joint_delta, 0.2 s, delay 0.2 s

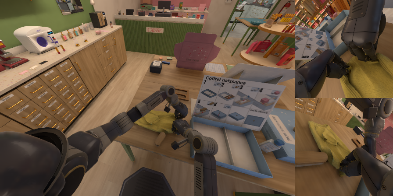R joints 34 -12 -41 120 12 -67 -26, 406 -78 32, 16 9 -98, 86 48 19, 0, tips 15 40 125, 22 51 126, 7 49 126, -12 47 122, -27 49 109. L joints -6 51 -39 56 61 -78 -60, 505 -101 26, 0 0 -100, 11 99 0, 0, tips 16 -38 125, 21 -50 126, 6 -47 126, -12 -47 121, -28 -49 109. Torso joints 579. Base. Head 14 48. Camera 110 19 619, 65 17 -74, 25 -97 0

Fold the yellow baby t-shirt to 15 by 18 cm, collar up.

R506484521488533546461500t505538479i497477489m498488493r500500500l500500500 Lt505460478i497522489m499510494r500499500l500499500 B500500500
